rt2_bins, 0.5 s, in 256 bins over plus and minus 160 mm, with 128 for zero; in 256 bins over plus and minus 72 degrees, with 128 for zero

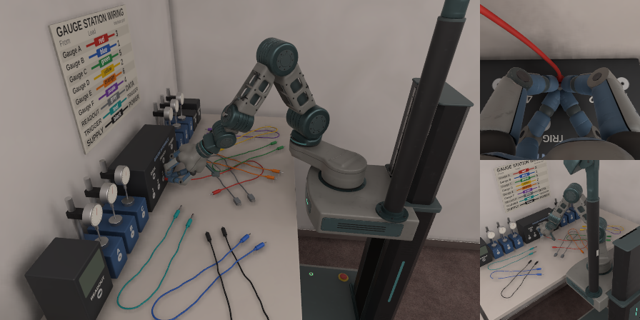R 650 34 922, 75 0 -66, 47 70 54, 5, tips 0 -15 155, 15 0 155, 0 9 153, -9 0 152. Base. Camera 287 956 1566, 11 -85 -52, -99 -13 0

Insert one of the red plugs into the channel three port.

0 140 128 128 128 128 128 255 128 128 128 128 128 128 128 128 128 128 128 128 128 128 128
